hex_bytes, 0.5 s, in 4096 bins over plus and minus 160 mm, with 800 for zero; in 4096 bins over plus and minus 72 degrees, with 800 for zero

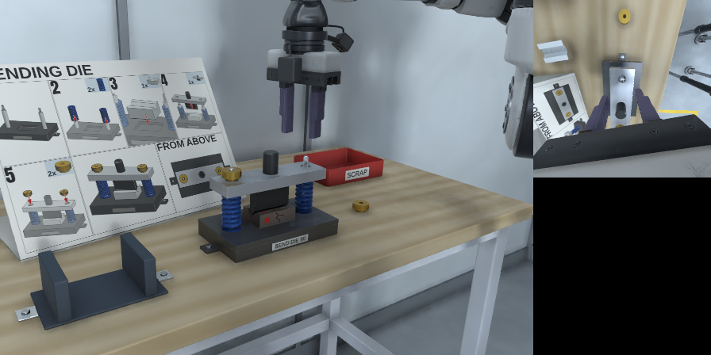R 60 165 780, 1 100 0, 76 0 -65, 45. Base. Camera 1061, 1 31 95, 100 -2 0

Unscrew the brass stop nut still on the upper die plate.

2CD6A985B806804989975800800800
